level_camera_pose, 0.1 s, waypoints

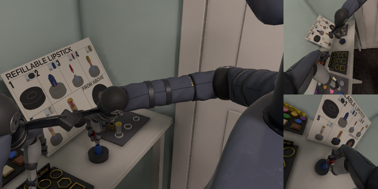R -142 582 763, -2 100 4, -54 -5 84, 4, tips 15 37 124, 24 53 126, 6 58 126, -10 43 56, -22 42 51. L -210 431 461, 0 100 0, 14 0 -99, 96, tips 15 12 123, 21 -106 124, 4 -106 125, -13 -107 122, -28 -104 102. Base. Camera 662, 0 49 87, 100 0 0
R465646441498600504446495584004t500500500i500500500m500500500r500500500l500500500 L447608365500600500514500401096t500500500i500500500m500500500r500500500l500500500 B500500500

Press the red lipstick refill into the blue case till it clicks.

R465645441497600504445495583000t500510497i499496499m499492496l501499501 L447608365500600500515500401096
